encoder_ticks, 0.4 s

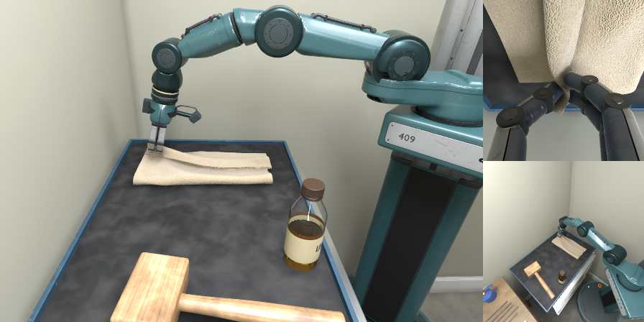R joints 52 3 72 42 0 53 -100, 443 -524 949, 13 -18 -97, 71 71 -4, 0, tips 0 -7 123, 10 7 124, -10 8 124. Torso joints 773. Camera 838 87 1316, -66 -56 -50, -66 75 4
2635,2082,2867,2521,2050,2654,911,0,0,-7,123,10,7,124,-10,8,124,773

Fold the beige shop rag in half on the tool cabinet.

2638,2087,2903,2542,2052,2554,900,0,0,6,117,10,-2,120,-10,-3,119,773
